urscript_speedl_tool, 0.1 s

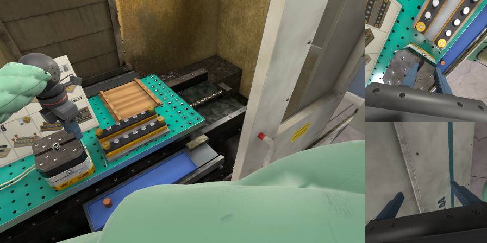R 512 843 405, -47 58 67, 36 81 -45, 110. L -350 465 447, 0 100 0, 83 0 -56, 38. Base. Camera 1568, -3 70 72, 100 4 0

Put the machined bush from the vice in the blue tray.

speedl(in_tool([0.000, 0.000, 0.000, 0.00, 0.00, 0.00]), a=5) # right
rq_move(0) # right
speedl(in_tool([-0.060, -0.057, -0.014, -0.01, 0.00, -1.80]), a=5) # left
rq_move(167) # left
set_base([0.000, 0.000, 0.00])
